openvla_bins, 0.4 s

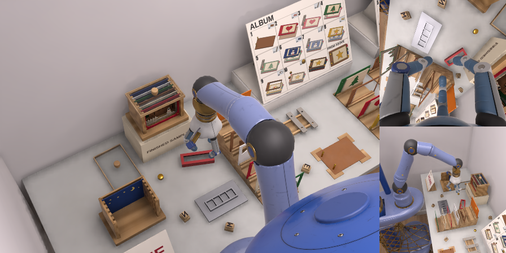R 47 61 1470, 1 62 78, -52 -66 54, 48, tips 0 -32 147, 27 16 147, -28 16 146. Base. Camera 1424, 0 -60 -80

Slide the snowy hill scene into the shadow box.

192 107 143 128 128 128 87 128 128 128 128 128 128 128 128 128 128 128 128
